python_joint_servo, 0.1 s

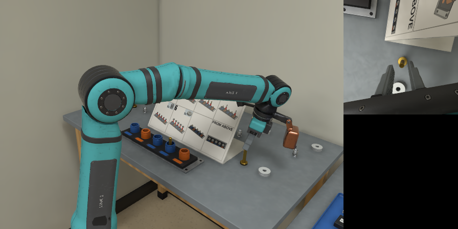R joints -2 3 100 12 88 46, 641 68 87, -19 20 -96, 71 71 0, 28. Base. Camera 12 -708 664, 35 83 -43, 92 -39 1
arm.servo_j([-0.039, 0.051, 1.742, 0.204, 1.536, 0.796])
arm.gripper.move(0.028)
base.move(0.000, 0.000, 0.000)

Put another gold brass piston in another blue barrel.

arm.servo_j([-0.043, 0.055, 1.765, 0.205, 1.508, 0.794])
